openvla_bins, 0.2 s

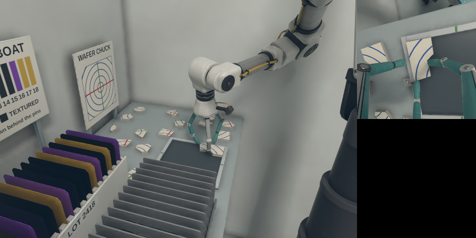R 106 91 931, 10 80 59, -84 38 -38, 53, tips 0 -33 200, 29 18 199, -28 17 199. Base. Camera 1337, 1 -88 -47

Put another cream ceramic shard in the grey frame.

126 121 125 128 142 138 82 128 127 128 130 128 128 126 129 128 128 128 128
